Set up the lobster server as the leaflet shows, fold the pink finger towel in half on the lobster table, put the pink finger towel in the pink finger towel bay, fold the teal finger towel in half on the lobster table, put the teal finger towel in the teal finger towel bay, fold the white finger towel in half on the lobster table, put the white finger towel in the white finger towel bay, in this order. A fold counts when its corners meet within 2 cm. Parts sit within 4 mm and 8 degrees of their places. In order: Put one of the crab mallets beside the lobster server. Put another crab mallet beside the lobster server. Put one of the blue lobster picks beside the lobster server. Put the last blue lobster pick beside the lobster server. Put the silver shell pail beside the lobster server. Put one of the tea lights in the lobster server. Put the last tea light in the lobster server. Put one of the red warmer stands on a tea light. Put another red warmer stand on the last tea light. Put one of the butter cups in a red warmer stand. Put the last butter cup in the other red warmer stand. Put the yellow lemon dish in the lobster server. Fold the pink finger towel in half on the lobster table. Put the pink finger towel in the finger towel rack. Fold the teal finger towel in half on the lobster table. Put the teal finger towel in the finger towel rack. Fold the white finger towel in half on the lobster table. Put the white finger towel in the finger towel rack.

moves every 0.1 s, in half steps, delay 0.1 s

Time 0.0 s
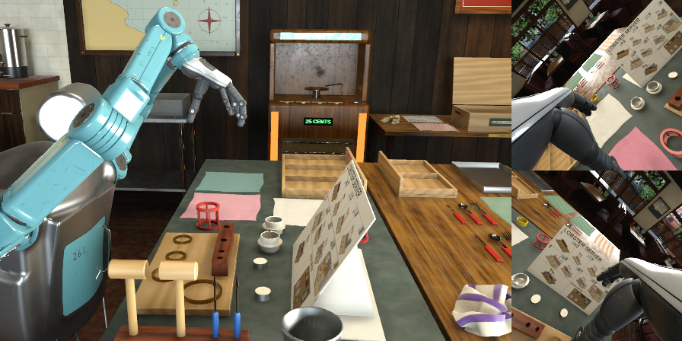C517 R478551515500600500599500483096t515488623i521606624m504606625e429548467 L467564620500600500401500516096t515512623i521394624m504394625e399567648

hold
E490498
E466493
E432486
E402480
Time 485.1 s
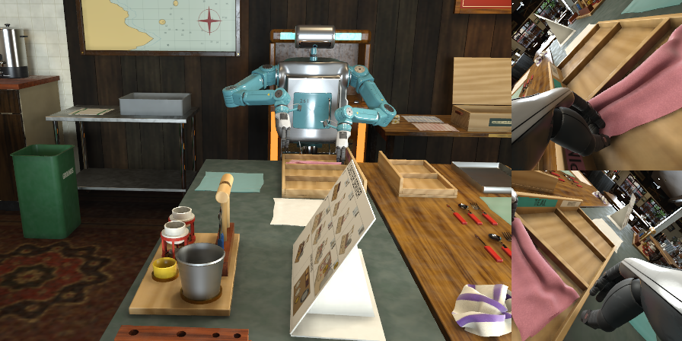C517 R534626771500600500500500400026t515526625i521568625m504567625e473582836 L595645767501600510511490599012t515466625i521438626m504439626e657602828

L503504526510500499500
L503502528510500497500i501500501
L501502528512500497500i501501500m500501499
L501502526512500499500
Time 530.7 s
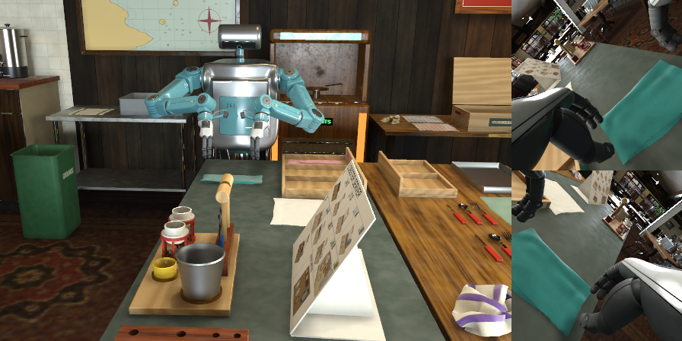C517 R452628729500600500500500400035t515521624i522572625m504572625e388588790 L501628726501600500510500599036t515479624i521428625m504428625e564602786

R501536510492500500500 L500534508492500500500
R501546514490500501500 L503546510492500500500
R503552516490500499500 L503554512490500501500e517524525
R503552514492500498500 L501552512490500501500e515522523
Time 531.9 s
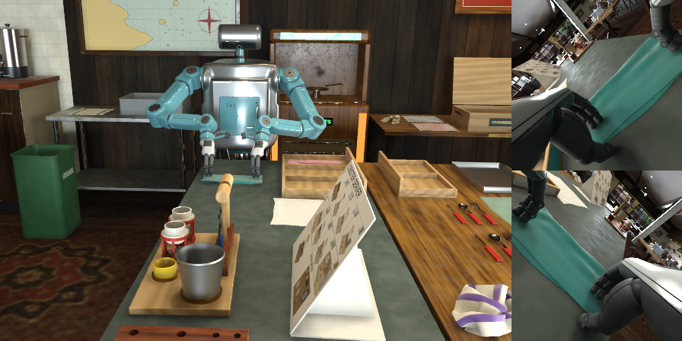C517 R453648733500600490500490400035t515521624i522572625m504572625e387599797 L501648729500600490510510599036t515479624i521428625m504428625e568611794

hold
R500504500498500500500 L500504500498500502500
R500506500496500500500 L500508500
R500510500 L500510500498500500500
hold
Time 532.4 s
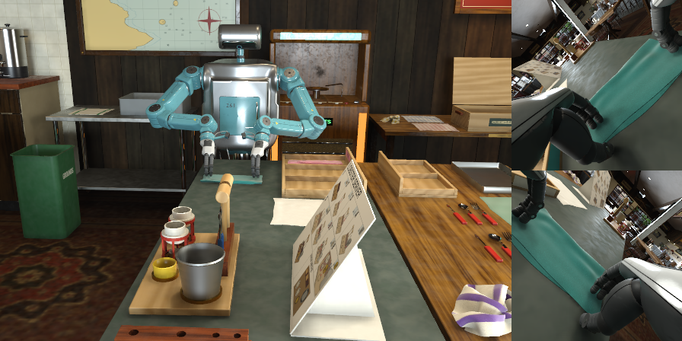C517 R453648733501599489500489401035t515522624i522572625m504572625e387599797 L501648729499599489510511599036t515479624i521428625m504428625e568611795

R498510496 L500510496
R498508494 L500508494
R497506490t501500501 L501506490
R499506486 L501506484
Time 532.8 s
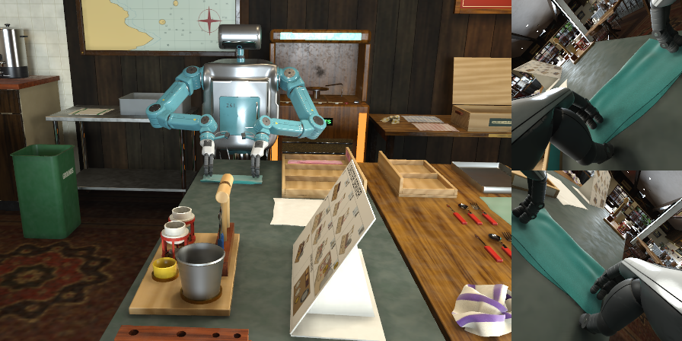C517 R453648732501599489500489401037t515519624i522572625m504572625e387599797 L501648728499599489510511599038t515481624i521428625m504428625e568611794

R499506482 L499506482t501497500
R497506482t501505500 L499506482
R497506482 L501506482t500493500
R499506482t501508499 L501504482t500492500
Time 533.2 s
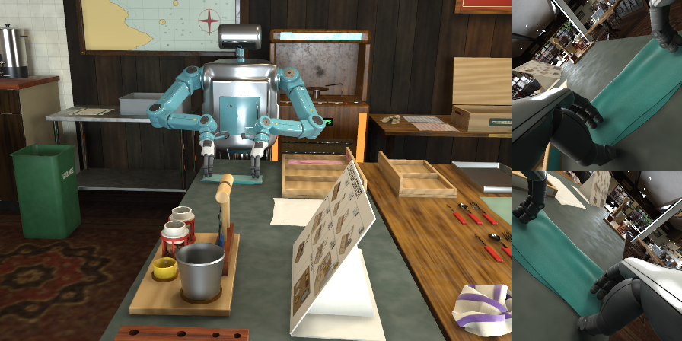C517 R452648730501599489500489401039t515517625i522572625m504572625e388599796 L501648726499599489510511599040t515483625i521428625m504428625e567610793

R499504484t500508499 L501504484
R499504484t500508499 L499504484t500493499
R499504486t500506499 L499504486
R499504490 L501504490
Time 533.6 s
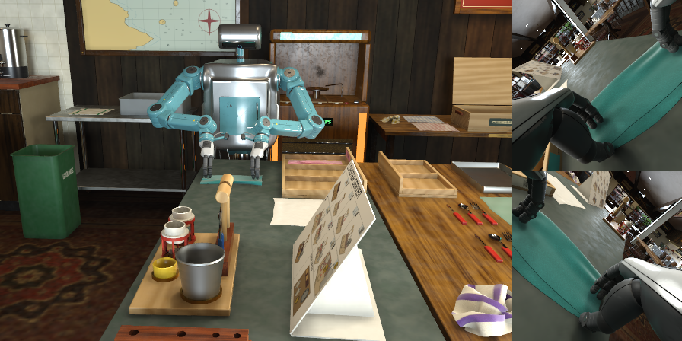C517 R452648727500599489500489401033t516523624i522572625m504572625e389598795 L501648723499599489510511599034t515477624i521428625m504428625e565610792

Rt500503499 L500504494
L500504496
R500504498t499500500 Lt500499500
hold
Rt499499501
Rt499498501 Lt500500499
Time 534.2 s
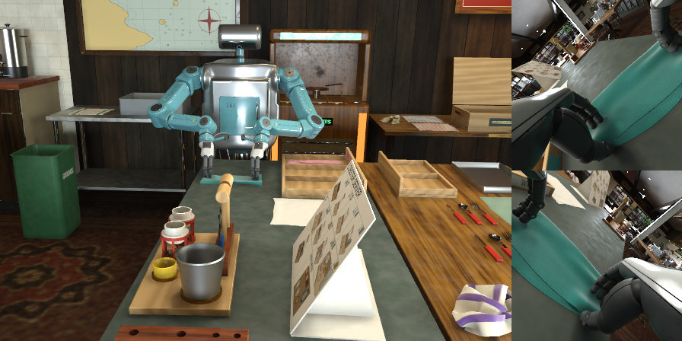C517 R452648726501599489500489401032t515524624i522572625m504572625e389598795 L501648722499599489510511599034t515477624i521428625m504428625e565609792

Rt499498500
R498506498502500500500t499497500 L500504498502500500500
R498506498506500500500t499497500 L500506498506500500500t500500501
R498508498508500502500t499496500 L500508496508500500500t500501501
R500508498506500502500 L500508498508500498500
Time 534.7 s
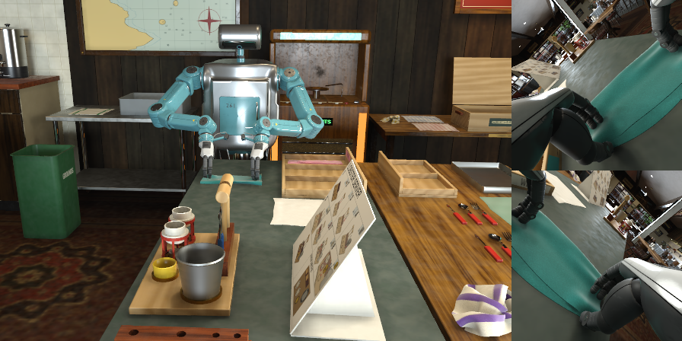C517 R452648726500600492500492400033t516524624i522572625m504572625e390598794 L501648722499600492510508599035t515477624i521428625m504428625e564609791

R500506500504500500500
R500506500t498495501 L502506500502500500500t500502500
L502506500
R500508502t498495501m500501500 Lt500503501
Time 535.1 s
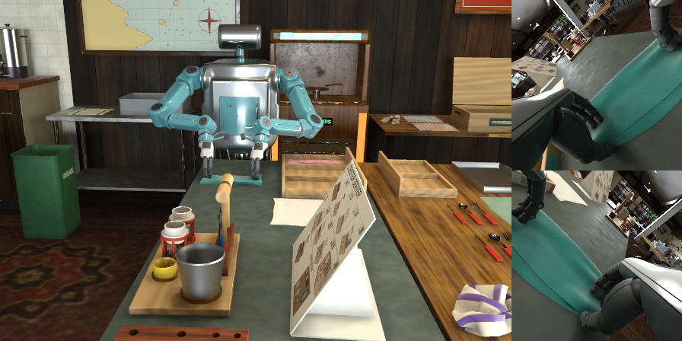C517 R452648725501600494500494400033t515523624i522572625m504572625e390598794 L501648722500600495510505599035t515477624i521428625m504428625e564608791

R498508502t498495501 L500508500
Rt498494501
hold
R498508502502500502500t498493501 Lt500503500
Lt500504500
hold
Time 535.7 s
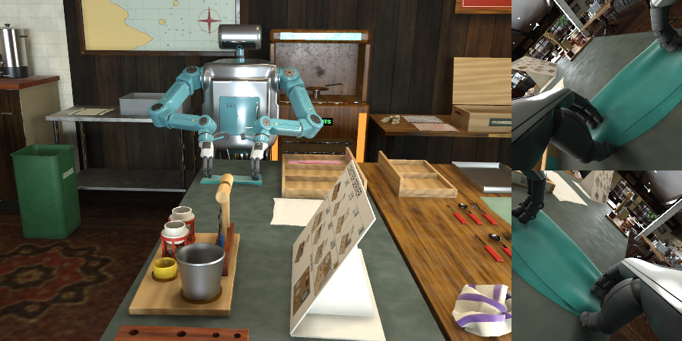C517 R452648725501600494500494400034t515523624i522572625m504573625e391598794 L501648722500600495510505599035t515477624i521428625m504428625e564608791

Rt498492501
R498508502t499498501i499499501m500497500 L500508500t500500501i500503500m500503500
R500508496t499503500i499493500m500495500 L500506494t500493500i500505500m500505500
R499508490t499504500i500496500m500495500 L501506488t500491500i500505500
R497508486t500505500i500494500m500495500 L501508486t500494500i500505500m500505500
R497508486t500507500i500495500m500495500 L501506488t500493500i500505500m500505500
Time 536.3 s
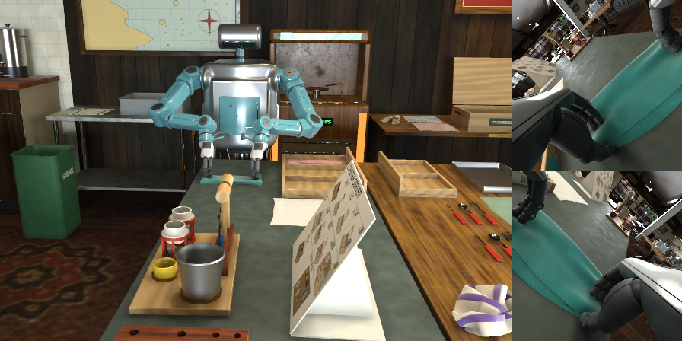C517 R452648725500600495500495400031t515521625i521567625m504568625e392597793 L501648721500600495510505599029t515476625i521433625m504433625e563608790

R497508490m500495500 Lt500492499i500504500
R498506494t500511499 Lm500501499
Rt500510498i500498499 L502506494t501485497i499506498m500502499
Rt501514497i500494499m500497499 Lt501481495i499509497m500504499
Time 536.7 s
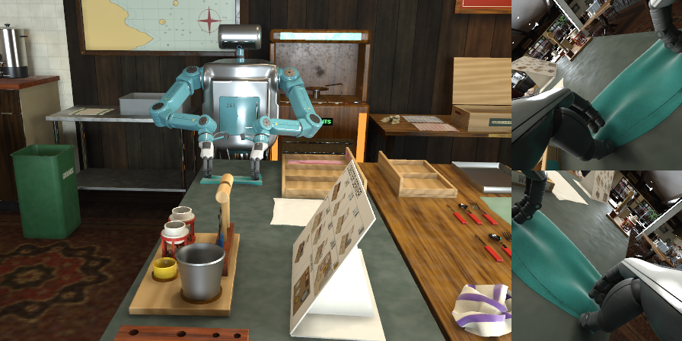C517 R452648724500600495500495400022t515525625i521562625m504562625e392597793 L501648720500600495510505599024t515475625i521437626m504437625e563608790

Rt501516495i500491497m500496498 Lm500504499
Rt501515496i500492498m500496498 Li500506498m500503499
Lm500503499
Rt500503499m500499500 Li500505499
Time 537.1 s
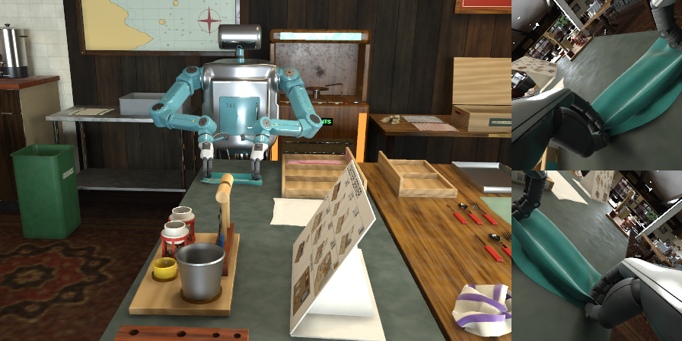C517 R452649723500600495500495400002t516539621i521556624m504558624e392597793 L501648719500600495510505599006t516461622i521442624m504439624e563608790

Rt499500500i500498499 Lt500496499
Rt499498501i500499500m500500501 Lt500499500i500501500m500501500
Rt499497502i500500501 Lt500502501i500500501m500500501
Rt500497502i500501501 Lt500503502i500499501
Rt500497501i500500501 Lt499504502
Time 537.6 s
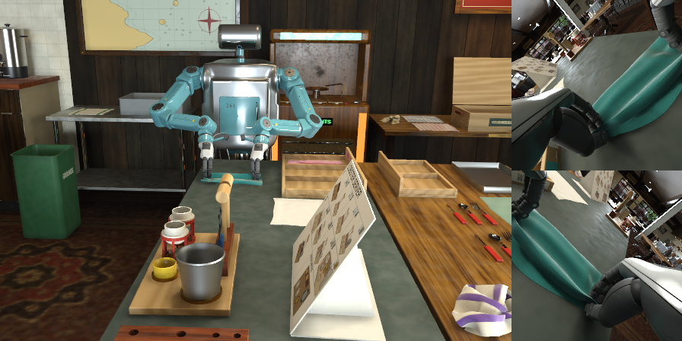C517 R452648723500600494500494400005t516537623i521556625m504558624e392597793 L501648719500600495510505599004t516461622i521444624m504441624e563608790

Rm500499500
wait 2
Rt500501500i500499499m500499500 Lt500499500i500501500m500501500
Rt500506499i500496499m500498500 Lt500495499i500503499m500502500
Rt501510497i499493497m500496499 Lt501490497i500507498m500504499
Rt501511496i499492497 Lm500504499
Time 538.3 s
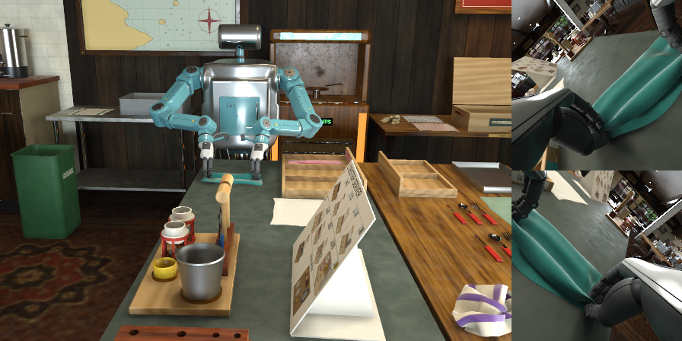C517 R452648723500600494500494400003t516538623i521555625m504557625e392597793 L501648719500600495510505599003t516461623i521444624m504442624e563608790

Rm500496499 Lt501491497i499507498m500504499
hold
Lt501490497
Li500507497m500503499
L500502500
R498500500 L500500500i500508497m500504499
R498496500 L500498500t501490496
R500492500 L500494500
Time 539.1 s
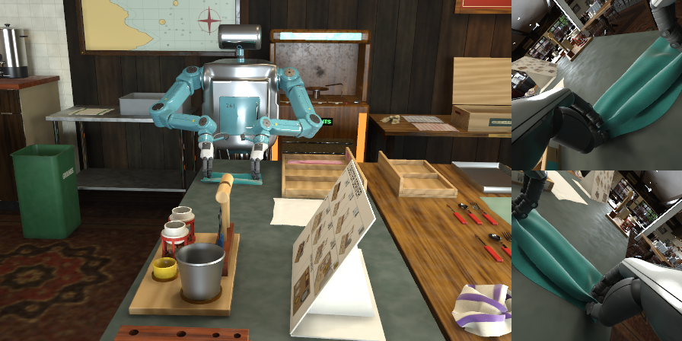C517 R452648723500600495500495400001t515539623i521554624m504555625e392597793 L501648719500600495510505599000t516460623i521445625m504444625e563608790

R500488500i500492497 L500488500
R500484500 L500484500
R500482500t501510497 L500482500
R500482500 L500482500
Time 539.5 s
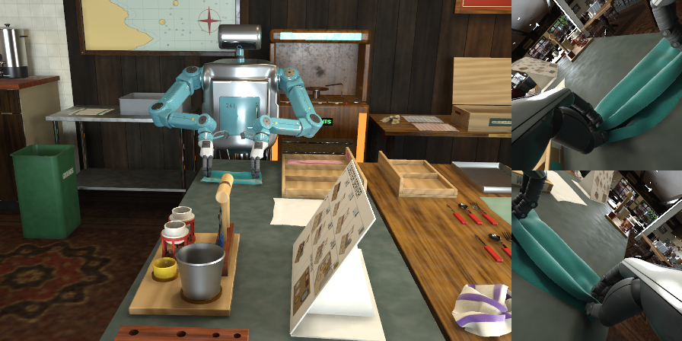C517 R452646723500600494500494400001t516539623i521554624m504555625e391596793 L501646719500600495510505599000t516460623i521445625m504445625e563607789

R500482498 L500482498
R500482498m500497498 L500484498
R500486500m500496498 L498488500
R500492500 L500492500
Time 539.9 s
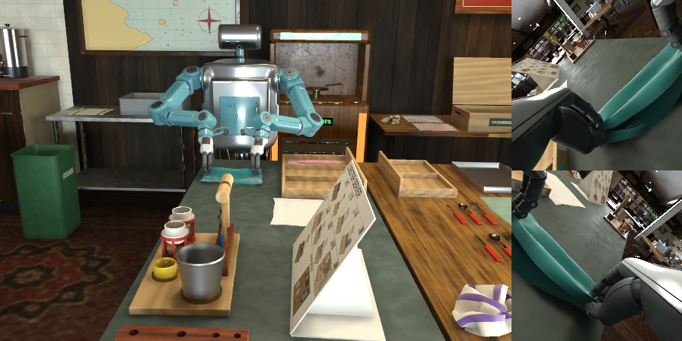C517 R452642723500600494500494400001t516539623i521554625m504555624e391595792 L501642719500600495510505599000t516460623i521445625m504445625e563606788

L500496500
hold
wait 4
R500490500 L500490500
R500480500502500500500 L500480500502500500500
